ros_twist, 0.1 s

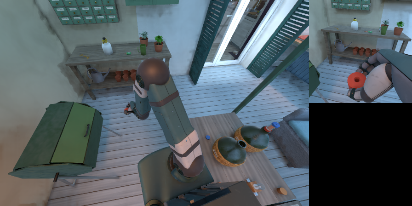R 527 210 1064, 23 57 -78, 95 -30 7, 36, tips 15 19 124, 21 70 125, 5 69 125. Base. Head -17 52. Camera 12 151 1752, 59 -18 -78, -29 -96 0

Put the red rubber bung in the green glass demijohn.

twist: {linear: {x: 0.000, y: 0.002, z: 0.012}, angular: {x: 0.00, y: 0.00, z: 0.00}}
gripper: {position: 0.021}
thumb: {thumb_x: 0.000, thumb_y: 0.000, thumb_z: 0.000}
index: {index_x: 0.000, index_y: 0.000, index_z: 0.000}
middle: {middle_x: 0.000, middle_y: 0.000, middle_z: 0.000}
cmd_vel: {linear: {x: 0.000, y: 0.000}, angular: {z: 0.00}}
head: {pan: 0.00, tilt: 0.00}
